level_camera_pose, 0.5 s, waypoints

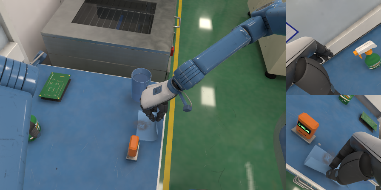R 109 800 515, 15 99 -1, -99 15 8, 0, tips 21 55 178, 23 75 179, 9 62 97, -14 58 86, -31 57 78. L -340 557 308, 0 100 0, 99 0 -15, 136, tips 21 15 175, 30 -148 177, 6 -149 178, -18 -150 173, -40 -147 146. Camera 1664, 6 78 62, 100 -7 0
R527700379515599499401515508000t500500500i500500500m500500500r500500500l500500500 L415639327500600500599500485136t500500500i500500500m500500500r500500500l500500500

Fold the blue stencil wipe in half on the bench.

R520702379549587496413549507000t500507498i501493498m500500501r501500500l501500500
